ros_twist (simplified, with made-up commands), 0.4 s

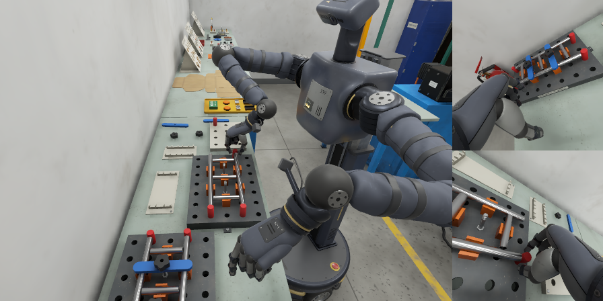R 408 -64 925, 1 0 -100, 85 -52 1, 13, tips 15 27 124, 15 65 125, 7 45 63, -10 42 56, -22 41 51. L 552 466 1032, 0 0 -100, -100 0 0, 54, tips 15 0 124, 15 -94 126, 6 -43 74, -10 -40 66, -22 -39 59. Base. Camera 698 717 1504, -25 -78 -57, -95 30 1

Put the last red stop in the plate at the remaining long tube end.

right_twist: {linear: {x: 0.000, y: -0.002, z: 0.055}, angular: {x: 0.00, y: 0.00, z: 0.00}}
right_gripper: {position: 0.018}
right_thumb: {thumb_x: 0.000, thumb_y: -0.006, thumb_z: 0.000}
right_index: {index_x: 0.000, index_y: 0.009, index_z: 0.000}
right_middle: {middle_x: -0.002, middle_y: -0.007, middle_z: 0.019}
right_ring: {ring_x: 0.000, ring_y: -0.001, ring_z: 0.015}
right_little: {little_x: 0.002, little_y: -0.001, little_z: 0.013}
left_twist: {linear: {x: 0.000, y: 0.000, z: 0.000}, angular: {x: 0.00, y: 0.00, z: 0.00}}
left_gripper: {position: 0.054}
left_thumb: {thumb_x: 0.000, thumb_y: 0.000, thumb_z: 0.000}
left_index: {index_x: 0.000, index_y: 0.000, index_z: 0.000}
left_middle: {middle_x: 0.000, middle_y: 0.000, middle_z: 0.000}
left_ring: {ring_x: 0.000, ring_y: 0.000, ring_z: 0.000}
left_little: {little_x: 0.000, little_y: 0.000, little_z: 0.000}
cmd_vel: {linear: {x: 0.000, y: 0.000}, angular: {z: 0.000}}
